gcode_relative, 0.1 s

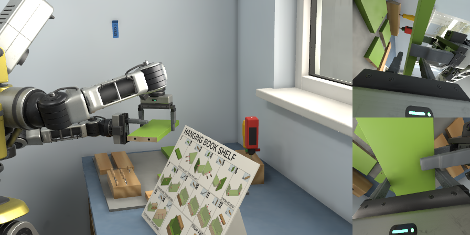R 532 -287 174, 0 0 -100, -16 99 0, 110. L 491 -256 171, 14 -99 1, 0 1 100, 44. Base. Camera -1061 -1140 613, 88 43 -22, 43 -90 -3

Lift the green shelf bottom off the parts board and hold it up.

T1 G91 G1 X0.0 Y0.0 Z0.0 A0.0 B0.0 C0.0 S98.0
T2 G91 G1 X0.3 Y-1.0 Z0.0
